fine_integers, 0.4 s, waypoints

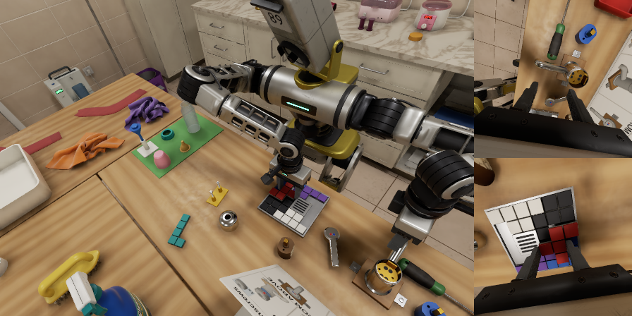R 268 72 44, 0 0 -100, -1 -100 0, 50. L 296 366 157, 0 0 -100, 100 -1 0, 57. Base. Camera 665 299 714, -45 -50 -74, -63 76 -13
26777,7217,4351,-31381,110,47,5004,29627,36551,15705,22341,22058,53,5740,0,0,0

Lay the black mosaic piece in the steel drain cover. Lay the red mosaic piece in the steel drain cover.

26740,7173,2940,-31363,65,59,4201,29608,36550,15703,22389,22095,-35,5740,-86,23,9
